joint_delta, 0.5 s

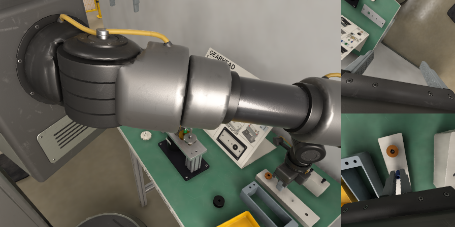R joints 77 60 -124 78 -44 2 -136, 437 -556 866, 0 0 -100, 92 -40 0, 11. L joints 118 18 -110 81 -84 28 150, 582 188 1256, 0 0 -100, 0 100 0, 110. Torso joints 895. Base. Camera -92 -473 1554, 61 41 -68, 55 -83 0

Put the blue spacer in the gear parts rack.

R491495500491508502499497 B500500500
